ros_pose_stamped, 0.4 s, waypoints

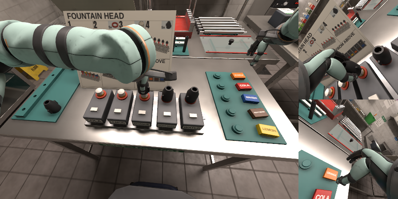R 678 -371 116, 0 0 -100, 96 -26 0, 59, tips 13 3 105, 18 75 105, 4 75 105. L 489 59 123, 1 0 -100, -99 -14 0, 32, tips 13 -15 104, 18 -61 105, 3 -59 105. Base. Head 5 37. Camera 226 7 404, 59 7 -81, 9 -100 -3
right_pose: {position: {x: 0.6781, y: -0.3711, z: 0.1157}, orientation: {x: 0.795, y: 0.606, z: 0.000, w: 0.001}}
right_gripper: {position: 0.0592}
right_thumb: {thumb_x: 0.0127, thumb_y: 0.0033, thumb_z: 0.1048}
right_index: {index_x: 0.0181, index_y: 0.0751, index_z: 0.1055}
right_middle: {middle_x: 0.0038, middle_y: 0.0750, middle_z: 0.1053}
left_pose: {position: {x: 0.4890, y: 0.0594, z: 0.1231}, orientation: {x: -0.756, y: 0.655, z: -0.003, w: 0.001}}
left_gripper: {position: 0.0318}
left_thumb: {thumb_x: 0.0131, thumb_y: -0.0155, thumb_z: 0.1044}
left_index: {index_x: 0.0179, index_y: -0.0607, index_z: 0.1054}
left_middle: {middle_x: 0.0032, middle_y: -0.0592, middle_z: 0.1053}
base: {forward: 0.0000, left: 0.0000, turn_left: 0.000}
head: {pan: 0.090, tilt: 0.648}

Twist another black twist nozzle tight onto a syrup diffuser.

right_pose: {position: {x: 0.6782, y: -0.3712, z: 0.1156}, orientation: {x: 0.795, y: 0.606, z: 0.000, w: 0.000}}
right_gripper: {position: 0.0593}
right_thumb: {thumb_x: 0.0128, thumb_y: 0.0030, thumb_z: 0.1047}
right_index: {index_x: 0.0180, index_y: 0.0753, index_z: 0.1055}
right_middle: {middle_x: 0.0038, middle_y: 0.0749, middle_z: 0.1053}
left_pose: {position: {x: 0.4891, y: 0.0596, z: 0.1108}, orientation: {x: -0.756, y: 0.655, z: -0.003, w: 0.001}}
left_gripper: {position: 0.0167}
left_thumb: {thumb_x: 0.0142, thumb_y: -0.0306, thumb_z: 0.1014}
left_index: {index_x: 0.0169, index_y: -0.0498, index_z: 0.1034}
left_middle: {middle_x: 0.0033, middle_y: -0.0553, middle_z: 0.1043}
base: {forward: 0.0001, left: -0.0002, turn_left: 0.000}
